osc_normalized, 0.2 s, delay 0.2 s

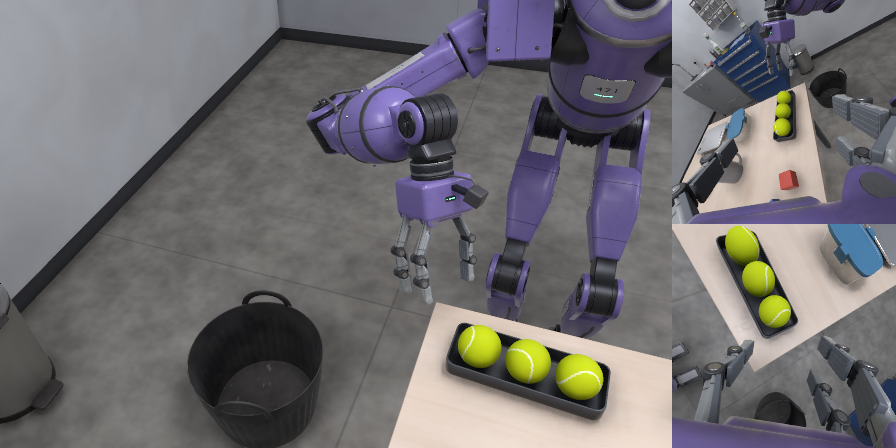R 569 -195 859, 39 24 -89, 74 -66 15, 86. L 496 177 976, 29 -82 -50, -93 -12 -35, 128. Camera 1206 -90 1563, -68 -29 -67, -35 93 -5

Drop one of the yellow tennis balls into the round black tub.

[0.038, 0.088, -0.047, -0.014, 0.020, 0.025, -0.35, 0.000, 0.001, 0.000, 0.000, 0.000, 0.000, -1.00]
